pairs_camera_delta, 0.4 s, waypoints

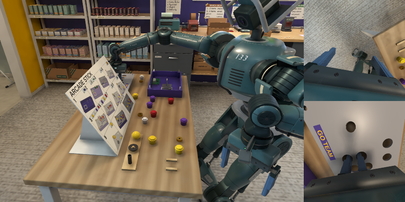R -210 -113 1296, 1 87 49, -100 -4 9, 17. L 249 203 565, 0 87 49, -63 -38 68, 110. Base. Camera 572, 0 -87 -49

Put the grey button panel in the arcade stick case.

R: position x=+35 y=-55 z=-29 rotation rx=+0.0 ry=-0.1 rz=+0.8 grip=-17 | L: position x=+1 y=+0 z=+0 rotation rx=+0.0 ry=+0.0 rz=+0.1 | base forward=+1 left=+1 turn_left=+0.0
